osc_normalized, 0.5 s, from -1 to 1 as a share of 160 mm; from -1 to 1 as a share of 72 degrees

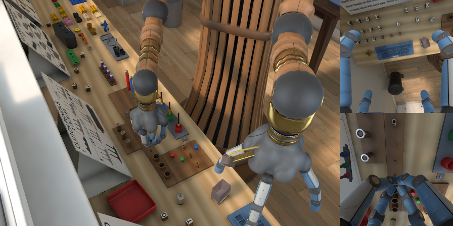R 645 -74 68, 0 0 -100, -19 98 0, 5, tips 0 -11 179, 13 0 179, 0 13 180, -12 -1 179. L 849 359 360, 0 0 -100, 0 -100 0, 195, tips 0 110 179, 110 0 179, 0 -110 179, -110 0 179. Camera 1302 361 1020, -61 -33 -72, -45 89 -2

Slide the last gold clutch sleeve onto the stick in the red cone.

[-0.538, 0.189, 0.377, 0.000, 0.000, 0.000, 1.00, 0.000, 0.033, -0.019, -0.040, 0.000, -0.024, 0.000, -0.044, -0.033, 0.045, 0.000, -0.032, -0.002, 0.001, 0.001, 0.000, 0.000, 0.000, -1.00, 0.000, 0.000, 0.000, 0.000, 0.000, 0.000, 0.000, 0.000, 0.000, 0.000, 0.000, 0.000]
